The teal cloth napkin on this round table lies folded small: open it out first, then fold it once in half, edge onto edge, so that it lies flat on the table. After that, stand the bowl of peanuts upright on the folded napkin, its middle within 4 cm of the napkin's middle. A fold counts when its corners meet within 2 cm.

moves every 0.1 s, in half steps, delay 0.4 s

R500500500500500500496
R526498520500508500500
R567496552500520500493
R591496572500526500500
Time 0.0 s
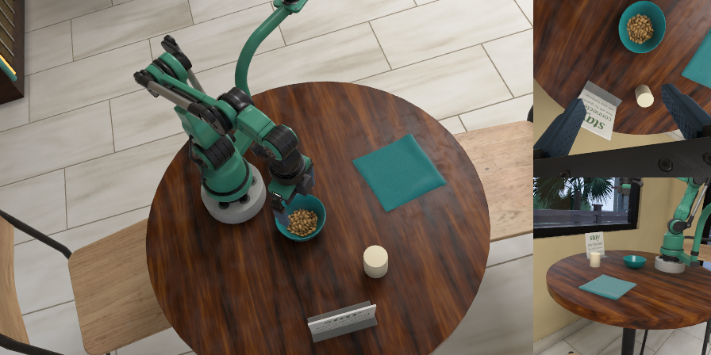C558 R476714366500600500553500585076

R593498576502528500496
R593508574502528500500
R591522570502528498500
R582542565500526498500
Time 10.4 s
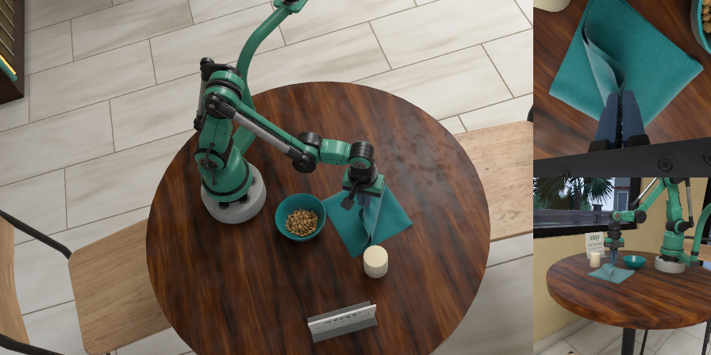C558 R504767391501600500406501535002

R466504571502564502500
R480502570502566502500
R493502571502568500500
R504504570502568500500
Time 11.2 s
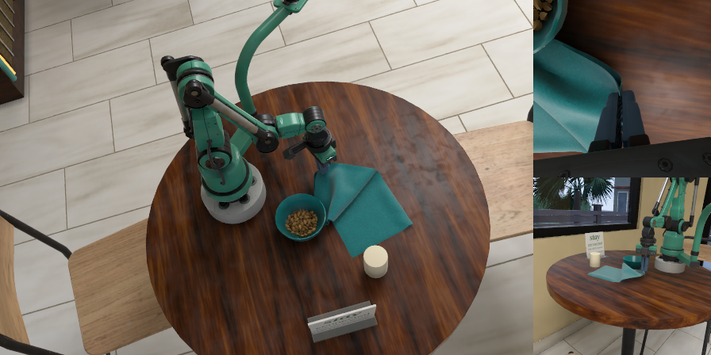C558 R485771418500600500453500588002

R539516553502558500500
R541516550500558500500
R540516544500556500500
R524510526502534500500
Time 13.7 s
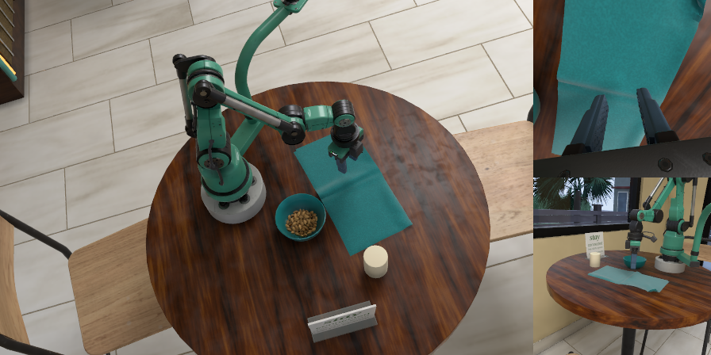C558 R499765410500600501568500573029

R501504377498536500500
R499504426498520500500
R500502474
hold
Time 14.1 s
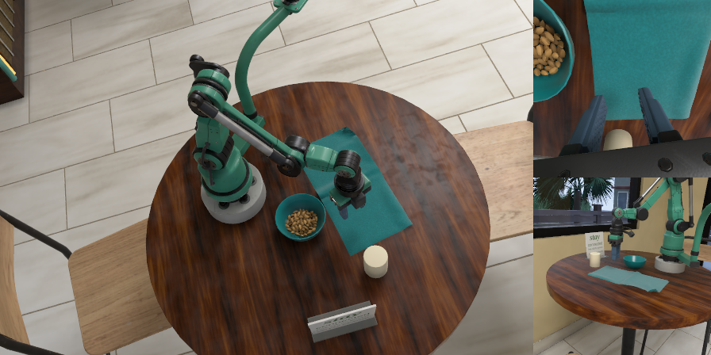C558 R499765382500600501586500551032

R502500500500502500500
hold
hold
R498522504500502498500
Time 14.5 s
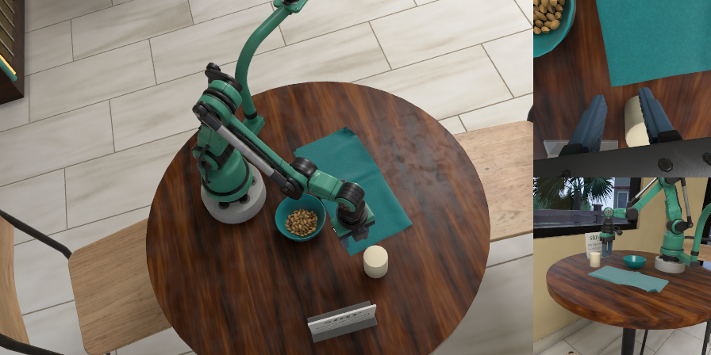C558 R499765369500600500592500540032

R499542510
R501546514502504498500
R501544512502504498500
R499534506500502498500
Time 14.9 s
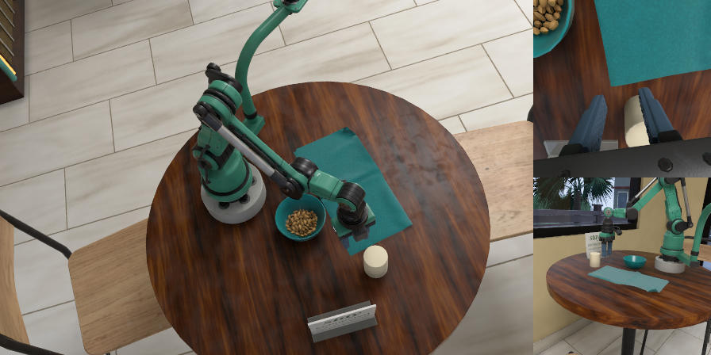C558 R499766369500600500592500539032

R498522502
R500514500
R502510500
hold
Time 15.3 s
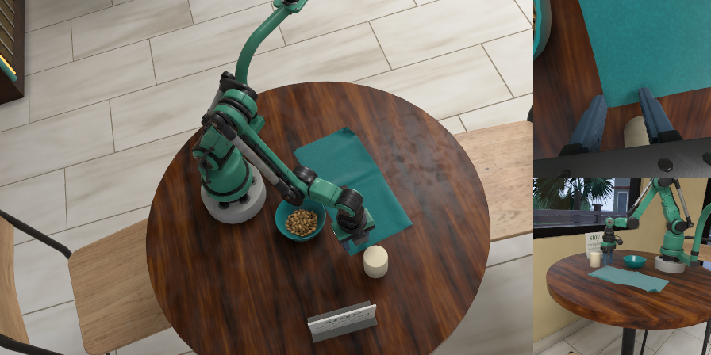C558 R499776371502600501593498537032

R500502500
hold
hold
hold
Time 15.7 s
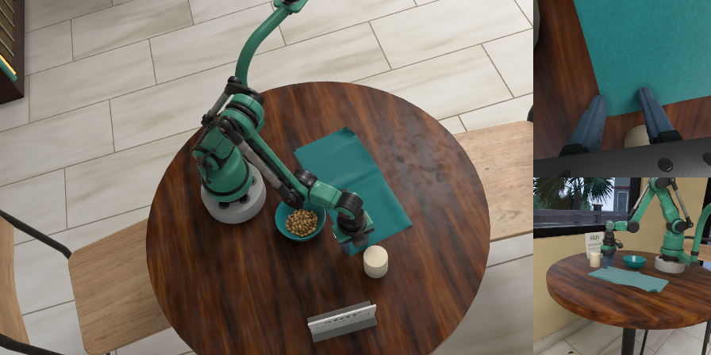C558 R499778372502600501593498537032

R502502500500500500490
R502502502500500500490
R504502502500500500490
hold
R502502502502500500490
R504502502500500500490
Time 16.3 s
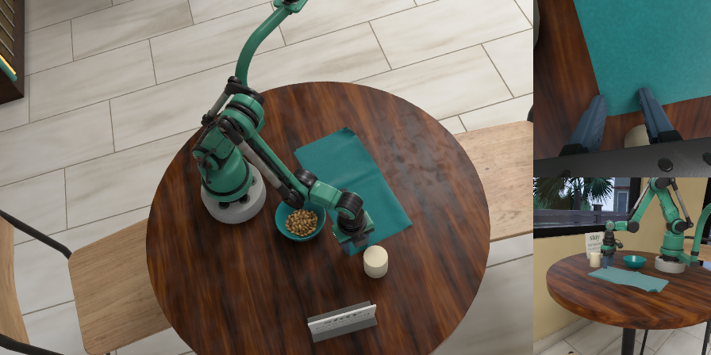C558 R499778372502600501593498537033

R504502502500500500490
R504502502500500500493
R502502502500500500494
R502502502500500500510
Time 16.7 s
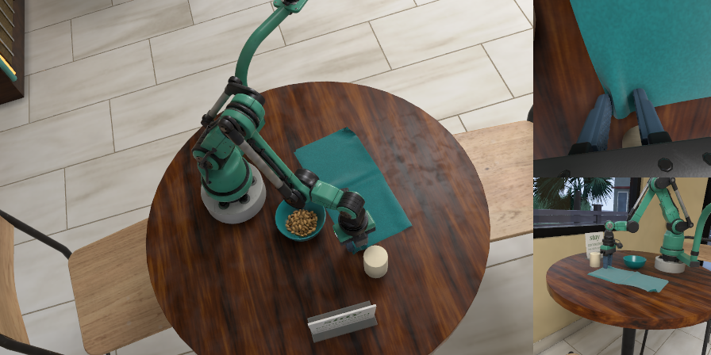C558 R500778372502600501593498536023

R504502502
R504502502500500500527
R504502502
R504502502500500500538
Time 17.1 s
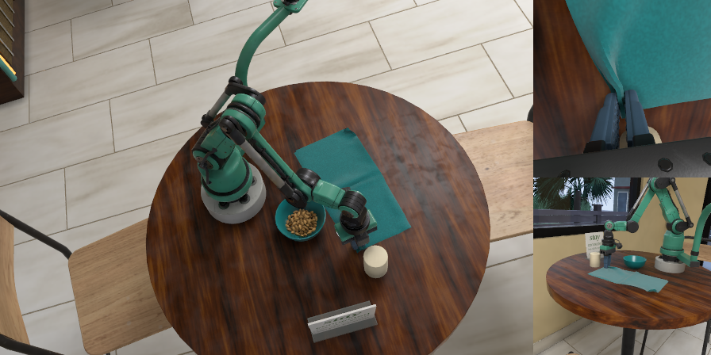C558 R501778372502600501593498536007

hold
R502502500
R504502502
hold
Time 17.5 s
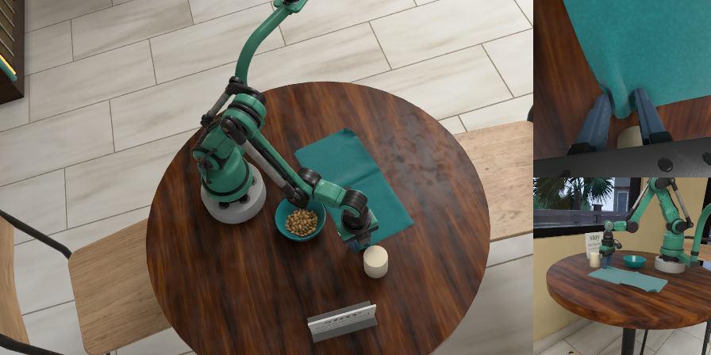C558 R502778372502600501593498536044

hold
hold
hold
hold
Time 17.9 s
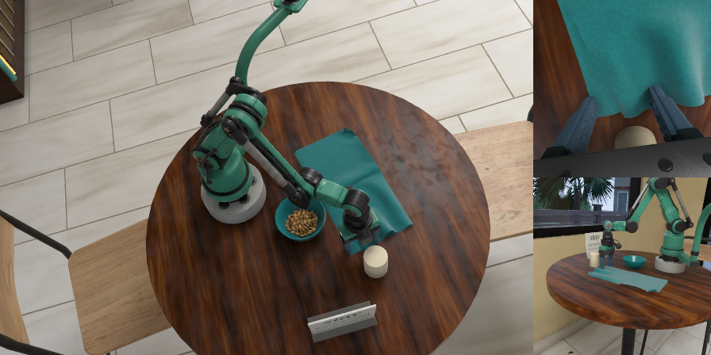C558 R502778373501600501593499536051

hold
R502500500500500500500
R502498500500500502490
R502500502500500502490
R502500502500500502490
R504500502500500500490
R506500501500500500494
R506500501
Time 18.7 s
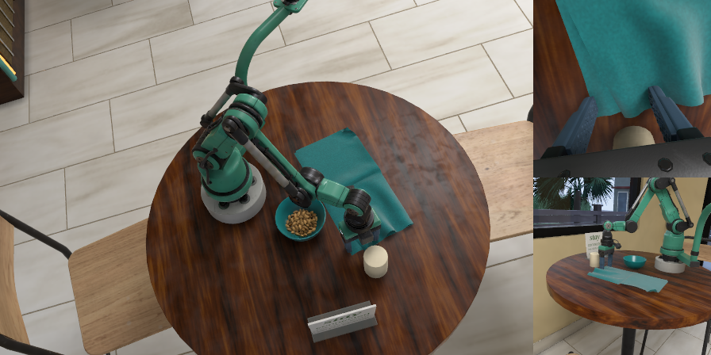C558 R502778373501600500593499536051

R504500502
R502500502500500500490
hold
hold
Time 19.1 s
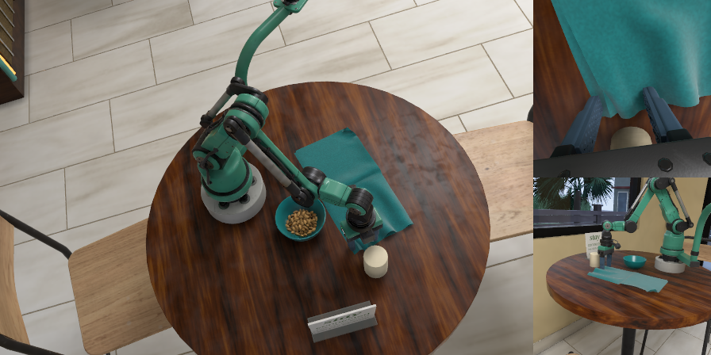C558 R503778373500600500593500536041

hold
hold
R500500500500500500510
hold
